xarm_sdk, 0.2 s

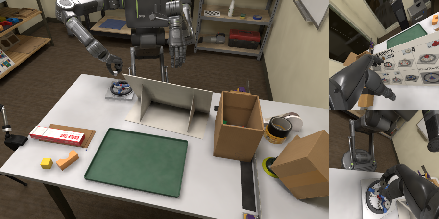R 421 -220 117, 0 -1 -100, -66 75 0, 16, tips 15 31 124, 23 63 125, 6 62 125, -10 43 56, -22 42 51. L 622 82 305, 0 0 -100, -100 0 0, 96, tips 15 12 123, 21 -106 124, 4 -106 125, -13 -107 122, -28 -104 102. Base. Camera 1589 -76 871, -73 10 -67, 11 99 2
right.set_servo_cartesian([420.9, -219.7, 116.5, -180.0, -0.4, -138.8])
right.set_gripper_position(143)
right.move_thumb(14.9, 31.4, 123.7)
right.move_index(23.3, 62.7, 125.0)
right.move_middle(6.2, 62.3, 125.0)
right.move_ring(-10.4, 42.6, 56.0)
right.move_little(-21.7, 41.6, 51.3)
left.set_servo_cartesian([621.5, 82.5, 304.6, 179.9, 0.0, -89.9])
left.set_gripper_position(850)
left.move_thumb(15.0, 12.0, 123.1)
left.move_index(21.1, -105.7, 124.2)
left.move_middle(4.0, -106.2, 125.3)
left.move_ring(-12.5, -106.9, 121.5)
left.move_little(-28.1, -104.4, 102.2)
base.move(0.0, 0.0, 0.0)

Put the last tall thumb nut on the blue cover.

right.set_servo_cartesian([444.3, -169.2, 103.3, -180.2, 0.3, -123.3])
right.set_gripper_position(9)
right.move_thumb(16.1, 44.5, 119.6)
right.move_index(23.1, 56.6, 123.0)
right.move_middle(5.8, 55.4, 122.0)
right.move_ring(-10.6, 42.9, 55.8)
right.move_little(-21.2, 41.6, 51.3)
left.set_servo_cartesian([621.4, 82.2, 304.7, 179.9, 0.0, -89.9])
base.move(-0.1, 0.1, 0.0)
